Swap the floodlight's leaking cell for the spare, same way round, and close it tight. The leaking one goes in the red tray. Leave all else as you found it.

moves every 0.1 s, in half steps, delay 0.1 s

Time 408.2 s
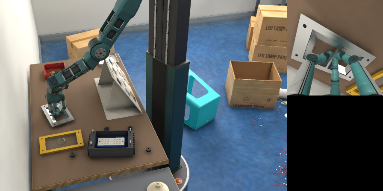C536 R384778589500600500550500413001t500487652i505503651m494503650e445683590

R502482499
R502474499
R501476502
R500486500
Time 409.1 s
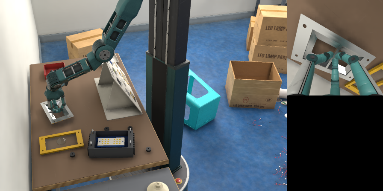C536 R384773589500600500550500413001t500487651i505503651m494503650e450686592

R522478455500486500500
R535468430500478500500
R543462413500472500500
R547460405500470500500
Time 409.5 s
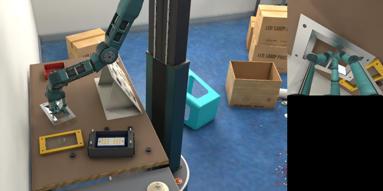C536 R388769581500600500557500418001t500487651i505503651m494503650e456689590

R547460405500470500500
R546460405500470500500
R547458405500470500500t500525485i472484476
R554462409499468498500
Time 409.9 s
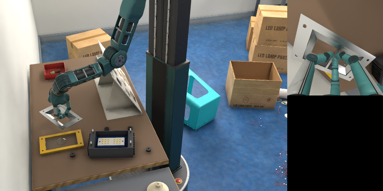C536 R397760561499600500574501432001t500487651i505503651m494503650e464692586

R561466412499466498500
R573474417500466500500
R583482426500466500500
R593490439499466498500
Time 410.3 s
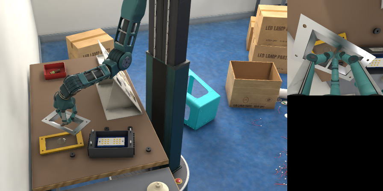C536 R410753542499600501588501452001t500487651i505503651m494503650e471693582

R599496447499466498500
R603502452499466498500
R604504454500466500500
R603504457502466499500
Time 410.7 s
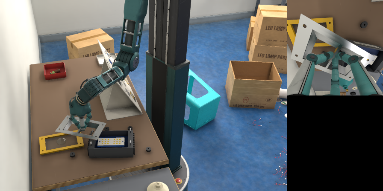C536 R431752530499600501597501475001t500487651i505503651m494503650e480695584

R597502457501468497500
R579502465499474498500
R557502475499480498500
R529502487
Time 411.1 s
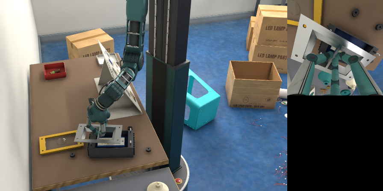C536 R451753522498600501600502497001t500487651i505503651m494503650e486695584

R509500496
hold
hold
R514500516
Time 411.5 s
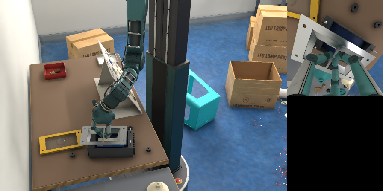C536 R454753520499600501600501502001t500487651i505503651m494503650e486695584

R528504529
R535510535
R531514530t500525484i473485477
R520520520
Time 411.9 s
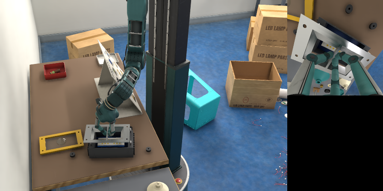C536 R459754524499600501600501502001t500487651i505503651m494503650e488697590

R506522508
R500514500
hold
hold
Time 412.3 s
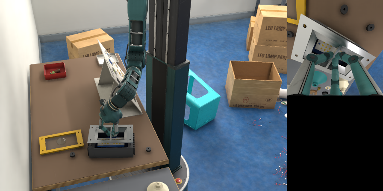C536 R461758527499600501600501502001t500487651i505503651m494503650e489697592

hold
R500500500500498500500
hold
R500504500
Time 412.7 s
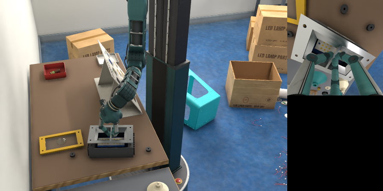C536 R462758527499600501600501502001t500487651i505503651m494503650e489697592

R500506500
R500506500
R500504500
hold
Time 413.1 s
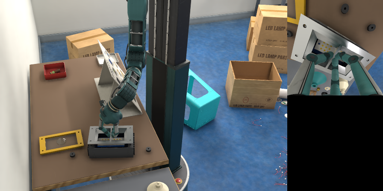C536 R461759527499600501600501503001t500487651i505503651m494503650e489697592

R500502500
hold
hold
R500502500
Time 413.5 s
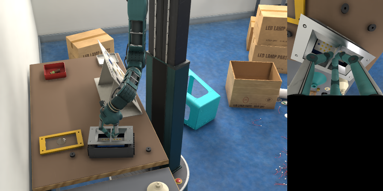C536 R462759527499600501600501503001t500487651i505503651m494503650e489697592

R500506500
R500508500
R500506500
R500506500
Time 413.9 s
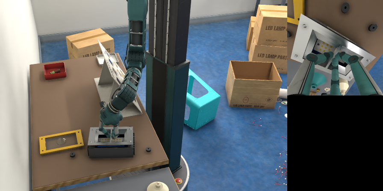C536 R462761527499600501600501503001t500487651i505503651m494503650e489697592

R500506500
R500506500
R500504500
hold
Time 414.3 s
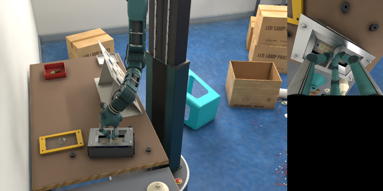C536 R462762527499600501600501503001t500487651i505503651m494503650e489697592

R500500500
Rt500526484i473486478
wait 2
R500506500
R500514500
R500516500
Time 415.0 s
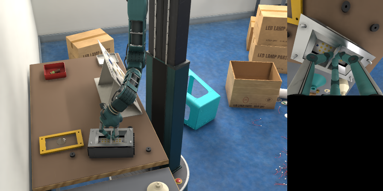C536 R462763527499600501600501503001t500487651i505503651m494503650e489697592

R500512500
R500508500
hold
hold
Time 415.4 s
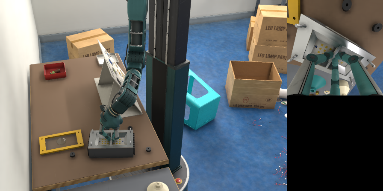C536 R462765527499600501600501503001t500487651i505503651m494503650e489697591

Rt500520488i479489484m521488484
Rt500507497i492496496m508496496
Rt500499500i501500500m499500500
Rt500499500
Rt500499499i501501499m499501499
Rt500499499i502501499m498501499
Rt500495500i506504500m494503501
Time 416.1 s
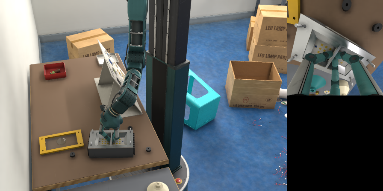C536 R462765527499600501600501503006t500484652i507504652m492505650e489697591

Rt500487500i516509500m487508502
Rt500490501i515509501m488507502
Rt500496501i509505501
R500496500t500502501
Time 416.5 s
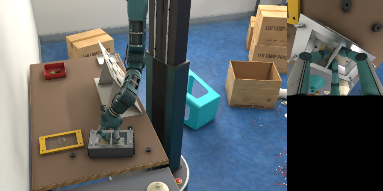C536 R462765527499600501600501503032t500473652i520512652m481511652e489697591

R500482500t500502500
R500466500
R501452502
R501448502
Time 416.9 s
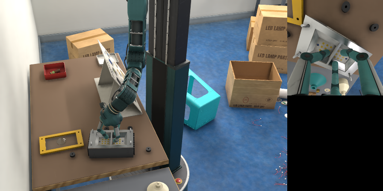C536 R462761527499600501600501503034t500475652i522513652m479512652e489697592

R500452500
R499462498
R499478498
hold
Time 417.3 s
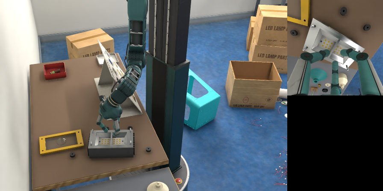C536 R462751527499600501600501503034t500475652i522513652m479512652e489697592

hold
hold
Rt500497501i502501501m497502501
Rt500483505i515508505m485509505
Rt500464505i533519505m467519505
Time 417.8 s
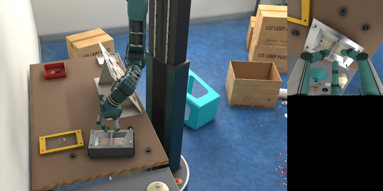C536 R462751527499600501600501503038t500472653i523514653m477513653e489697592

Rt500454500i543525499m457525500
Rt500461495i536521495m464521495
Rt500477495
Rt500490497
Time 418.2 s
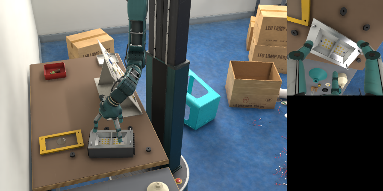C536 R462751527499600501600501503141t500421654i568539654m432539654e489697592

hold
hold
hold
hold
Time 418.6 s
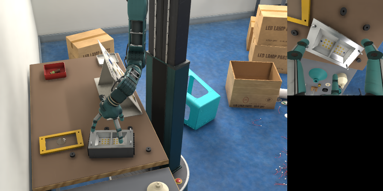C536 R462751527499600501600501503148t500415652i573542653m427542652e489697592

R476500504499498498500t500509500i495497500m505497500
R449500507499494498500t500513500i490494500m510494500
R418500512500490500500t500511500i491495500m510494500
R397500515498488501500t500508500i491495499m510494500
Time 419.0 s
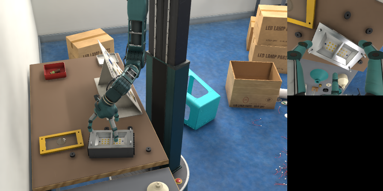C536 R455751528500600501600500505133t500426653i565538653m435538653e488697592

R384500519498486501500t500505500i491495499m510494500
R379498518500484500500t500504500i491495500m510494500
R379498518500484500500t500505500i490494500m510494500
R379500518499486503500t500507500i489494500m510494500
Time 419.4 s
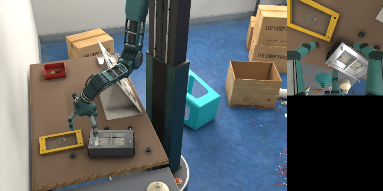C536 R430751532501600501599499516110t500434653i554531653m447531653e483697591

R379506518499486503500t500508500i490494500m510494500
R383514517498486501500t500508500i490494500m510494499
R404540514498488501500t500508500i490494496m510494495
R429566512499492503500t500509500i490494492m510494490
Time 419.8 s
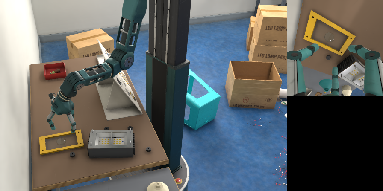C536 R406753535501600500597499526084t500443653i542524652m460523652e472694586

R461570506501494502500t500508500i490494487m511494486
R486554502t500511495i496498493m504498493
R499530498t500512491i496498493m503498494
Rt500511488i497498495
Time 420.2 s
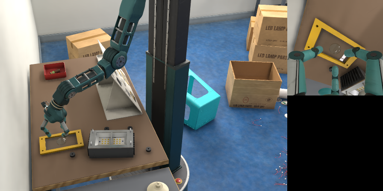C536 R399766537501600501596499529058t500456650i531518641m471517639e464691582

R502502499t500508491
Rt500503495
Rt500502497
R500504500t500502499i499499499m501499499
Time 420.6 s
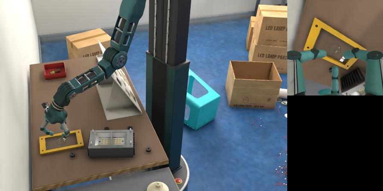C536 R399767536500600500596500529048t500466639i527516636m472516636e464691582

R500520500t500504501i494497497m506496497
R500540500t500501499i501500500m499500500
R503554501498502501500t500500498
R500558500i503502502
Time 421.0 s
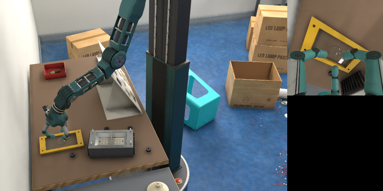C536 R399772537500600500596500529043t500469638i525515635m474515635e463690581

R500548500
R499532498
R500516500
hold
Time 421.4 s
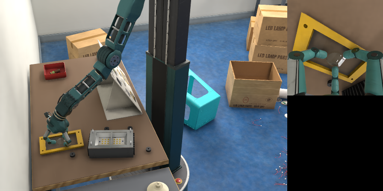C536 R399781536500600500596500528047t500468636i527516636m472516636e458687577

hold
Rt500502500i498499501m502499501
Rt500504500i496498501m504498501
hold
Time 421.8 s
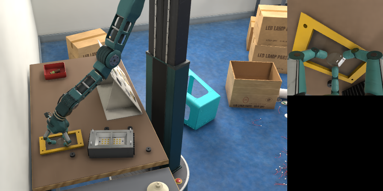C536 R399781536500600500596500528045t500469636i526515636m473516636e457686577

Rt500505500i496497500m505497500
Rt500500499i495497500m500500499
R502504499500500500500t500502499i496498498m504498498
Rt500508495i489494493m512493493
Rt500514493i483490488m518489488
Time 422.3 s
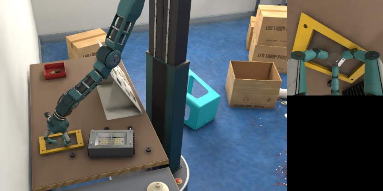C536 R399781537500600500596500528041t500471637i524514637m475515637e457686577

Rt500514492i481489487m519489487
R501502502m518490488
R501498502
R501492502
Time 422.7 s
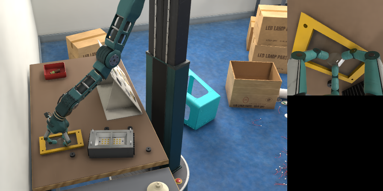C536 R399781536500600500596500528038t500473636i524514636m477513636e457686576

R500480500
R500468500
R503476501
R502488499
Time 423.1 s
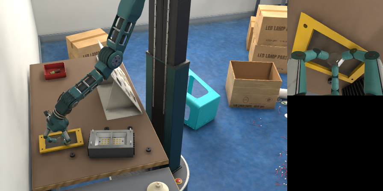C536 R399778537500600500596500528038t500473636i523514636m477514636e460688579

hold
hold
hold
hold
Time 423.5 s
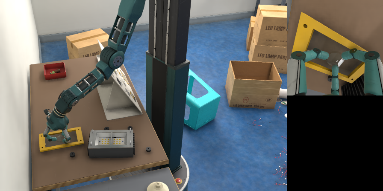C536 R399776536500600500596500528038t500473636i523514636m477514636e461689580

R498470501
R500440500
R504420500
R513416499
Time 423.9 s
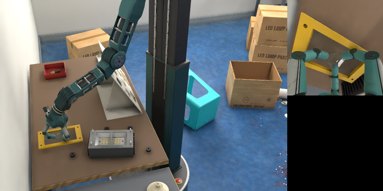C536 R399770536500600499596500528038t500473636i523514636m477514636e463690582

R529418496500502500500
R547428492502506499500
R566452491502508499500
R581472486499508498500
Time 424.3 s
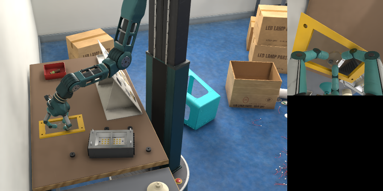C536 R404754536499600500596501527038t500473636i523514636m477514636e470693586

R590494486501510497500
R590504486502510499500
R590508486502510499500
R590508486499510498500
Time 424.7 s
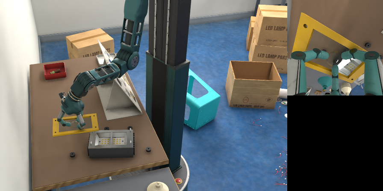C536 R422751533500600500598500520038t500473636i523514636m477514636e479696589

R589508485499510498500
R590510486499508498500
R590508486502508499500
R590508486502510499500
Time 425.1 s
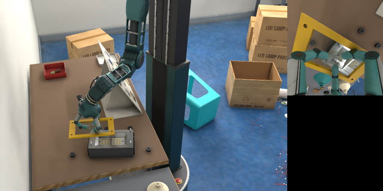C536 R441753530500600500599500513038t500473636i523513636m477514636e485697593

R589508485499510498500
R588508485499510498500
R578506489501508497500
R563504490501506497500
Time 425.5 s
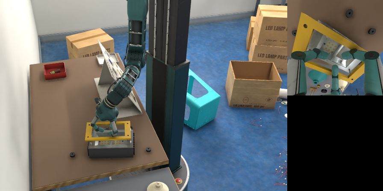C536 R460755527499600500600501506038t500473636i523513636m476514636e489697593

R537502495
hold
hold
Rt500514492i483489489m517489489
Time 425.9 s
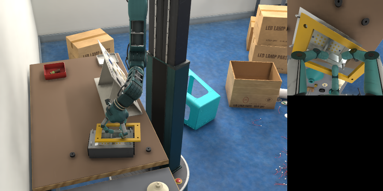C536 R469756526500600500600500503038t500473636i523513636m476514636e490697592

hold
hold
R487500499
R472500501
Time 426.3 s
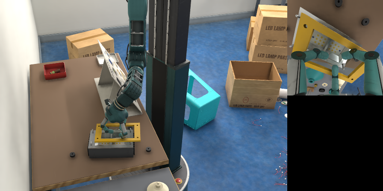C536 R468756526501600500600499503038t500473636i523513636m476514636e490697592

R462498504
R464498503
R475504502
R490510502501500502500
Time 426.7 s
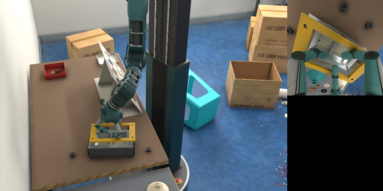C536 R462756526501600500600499503038t500473636i523513636m476514636e489697592

R498508501
hold
hold
Rt500514491i483489488m517489489
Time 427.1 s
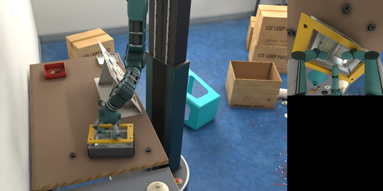C536 R460758526500600501600500503038t500473636i523513636m476514636e489697591

Ri483489488m517489489
R498500501i483489488m517489489
Ri483489488m517489489
R500502500i483489488m517489489
R500504500i483489488m517489489
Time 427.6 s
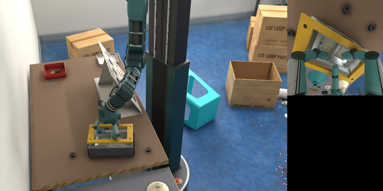C536 R460758526500600501600500503038t500473636i523513636m476514636e489697591

R500506500i483489488m517488489
Ri483489488m517488489
R500502500i483489488m517488489
Ri483489488m517488488
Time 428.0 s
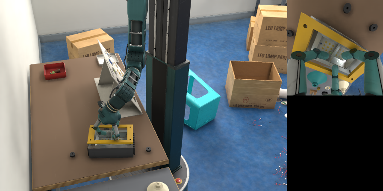C536 R460759526500600501600500503038t500473636i523513636m476514636e489697591

Ri483489488m517488488
Ri483489488m517488488
Ri483489488m517488488
R500502500i483489488m517488488
R500506500i483489488m517488488
R500508500i483489488m517488488
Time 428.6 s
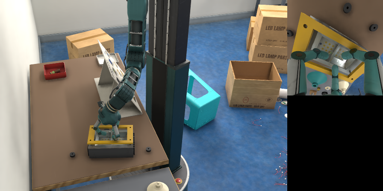C536 R460760526500600501600500503038t500473636i523513636m476514636e489697591

R500506500i483489488m517488488
R500504500i483489488m517488488
R500504500i483489488m517488488
R501504502i483489488m517488489
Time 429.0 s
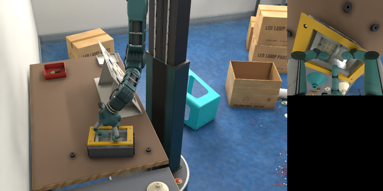C536 R460761526500600501600500503038t500473636i523514636m476514636e488697591

R501506502i483489488m517488489
Ri483489488m517488489
Ri483489488m517488489
Ri483489488m517488489
Ri483489488m517488489
Ri483489488m517488489
R501502502i483489488m517488489
R501498502i483489488m517488489
Ri483489488m517488489
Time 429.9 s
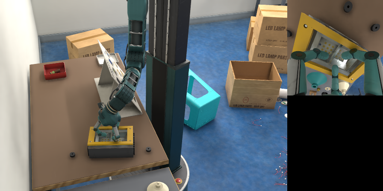C536 R460761526500600500600500503038t500473636i523513636m476514636e488697591

Ri483489488m517488489
R500500500i483489488m517488489
Ri483489488m517488488
R500502500i483489488m517488488
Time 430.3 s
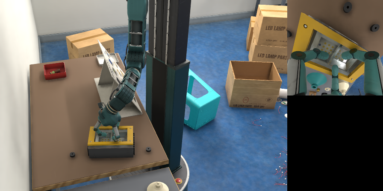C536 R460761526500600501600500503038t500473636i523513636m476514636e489697591

R500502500i483489488m517488488
R500502500i483489488m517488489
Ri483489488m517488489
Ri483489488m517488488
